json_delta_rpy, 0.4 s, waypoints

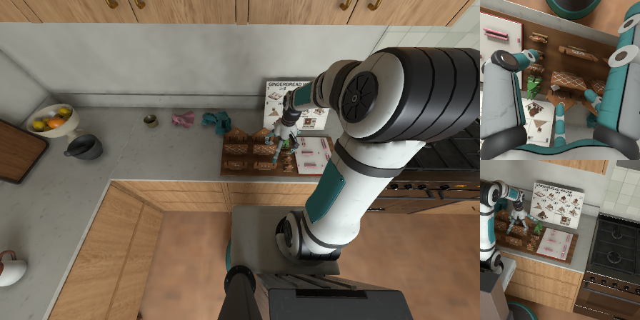R 486 -6 215, 0 0 -100, 64 77 -1, 103, tips 0 -64 147, 113 -37 129, 33 46 147, -33 46 147, -113 -37 129. Camera 10 188 850, 51 1 -86, 1 -100 0

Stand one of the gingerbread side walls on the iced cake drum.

{"arm": {"position": {"x": -10.0, "y": 18.5, "z": -29.2}, "rotation": {"roll": -0.1, "pitch": -0.2, "yaw": -16.9}, "grip": 0.45, "thumb": {"thumb_x": 0.0, "thumb_y": 13.1, "thumb_z": 0.0}, "index": {"index_x": 0.0, "index_y": -0.1, "index_z": 0.2}, "middle": {"middle_x": -11.0, "middle_y": -15.2, "middle_z": 0.1}, "ring": {"ring_x": 11.0, "ring_y": -15.2, "ring_z": 0.1}, "little": {"little_x": 0.0, "little_y": -0.1, "little_z": 0.2}}}
